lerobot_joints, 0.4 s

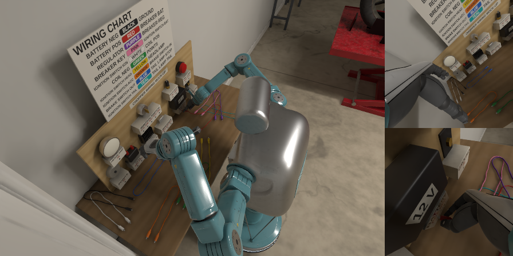R joints 114 43 -124 104 -119 54 -2, 610 -214 864, 52 55 -65, 13 -80 -58, 1, tips 15 34 124, 16 56 126, 6 44 64. L joints 33 124 32 107 125 -93 32, 329 341 1283, 0 0 -100, -100 0 0, 96, tips 15 12 123, 21 -106 124, 4 -106 125. Torso joints 231. Base. Camera 13 601 1927, 35 -52 -78, -87 -49 -6
{"right_j1.pos": 114.3, "right_j2.pos": 43.0, "right_j3.pos": -124.0, "right_j4.pos": 103.9, "right_j5.pos": -118.7, "right_j6.pos": 53.6, "right_j7.pos": -2.5, "right_grip.pos": 1, "right_thumb_x.pos": 14.8, "right_thumb_y.pos": 33.9, "right_thumb_z.pos": 124.1, "right_index_x.pos": 16.0, "right_index_y.pos": 55.9, "right_index_z.pos": 125.8, "right_middle_x.pos": 6.4, "right_middle_y.pos": 43.6, "right_middle_z.pos": 64.2, "left_j1.pos": 33.4, "left_j2.pos": 123.8, "left_j3.pos": 32.2, "left_j4.pos": 106.9, "left_j5.pos": 125.2, "left_j6.pos": -92.6, "left_j7.pos": 31.8, "left_grip.pos": 100, "left_thumb_x.pos": 15.1, "left_thumb_y.pos": 12.0, "left_thumb_z.pos": 123.1, "left_index_x.pos": 21.2, "left_index_y.pos": -105.6, "left_index_z.pos": 124.2, "left_middle_x.pos": 4.1, "left_middle_y.pos": -106.2, "left_middle_z.pos": 125.3, "t1.pos": 231.2, "forward.pos": 0.0, "left.pos": 0.0, "turn_left.pos": 0.0}

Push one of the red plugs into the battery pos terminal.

{"right_j1.pos": 112.6, "right_j2.pos": 40.4, "right_j3.pos": -122.7, "right_j4.pos": 105.6, "right_j5.pos": -124.1, "right_j6.pos": 60.3, "right_j7.pos": 11.5, "right_grip.pos": 0, "right_thumb_x.pos": 16.5, "right_thumb_y.pos": 47.5, "right_thumb_z.pos": 119.9, "right_index_x.pos": 18.3, "right_index_y.pos": 41.9, "right_index_z.pos": 120.6, "right_middle_x.pos": 6.4, "right_middle_y.pos": 44.6, "right_middle_z.pos": 62.4, "left_j1.pos": 33.4, "left_j2.pos": 123.8, "left_j3.pos": 32.2, "left_j4.pos": 107.0, "left_j5.pos": 125.2, "left_j6.pos": -92.6, "left_j7.pos": 31.8, "left_grip.pos": 100, "left_thumb_x.pos": 15.1, "left_thumb_y.pos": 12.0, "left_thumb_z.pos": 123.1, "left_index_x.pos": 21.2, "left_index_y.pos": -105.6, "left_index_z.pos": 124.2, "left_middle_x.pos": 4.1, "left_middle_y.pos": -106.2, "left_middle_z.pos": 125.3, "t1.pos": 231.4, "forward.pos": 0.0, "left.pos": 0.0, "turn_left.pos": 0.0}
